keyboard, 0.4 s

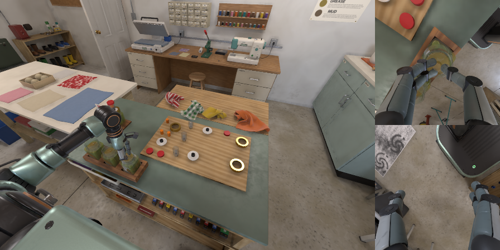R 281 949 -193, -2 98 -18, -50 15 85, 126, tips 0 -75 146, 12 74 147, -12 74 147. L -291 586 410, 0 100 0, 20 0 -98, 6, tips 0 15 145, 12 -10 146, -12 -7 146. Base. Camera 1588, 0 69 72, 100 0 0

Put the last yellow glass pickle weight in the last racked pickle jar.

L> f5 x6 index 0 0 -1 middle 0 -1 1
